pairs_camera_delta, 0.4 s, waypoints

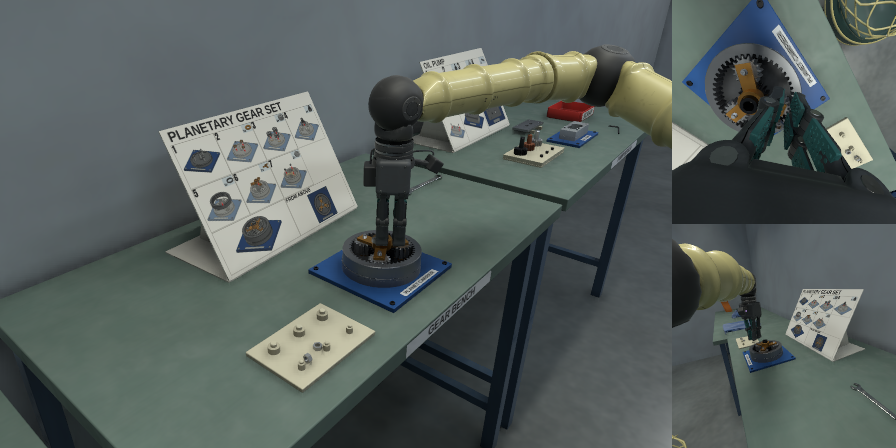R 97 17 924, 1 90 44, -9 44 -89, 12. Base. Camera 530, 0 -90 -44

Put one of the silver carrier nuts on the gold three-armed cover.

position x=+6 y=+6 z=+11 rotation rx=+0.0 ry=-8.3 rz=-4.1 grip=-12 | base forward=+0 left=+0 turn_left=+0.0
